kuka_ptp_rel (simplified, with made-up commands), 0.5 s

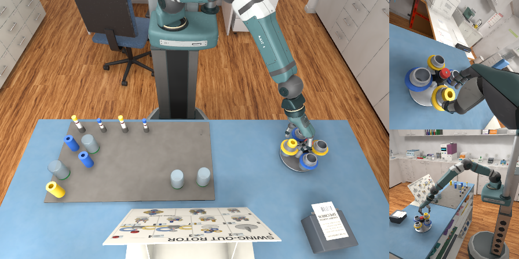R joints -41 56 74 15 -2, 586 472 128, -1 -4 -100, 74 68 -3, 44, tips 15 18 124, 21 76 125, 4 77 125. Torso joints 748. Base. Camera 1039 51 862, -56 5 -83, 2 100 4

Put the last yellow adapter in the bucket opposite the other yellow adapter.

PTP_REL {A1 5.78, A2 -11.57, A3 11.03, A4 0.28, A5 0.31}
GRIP(44.6)
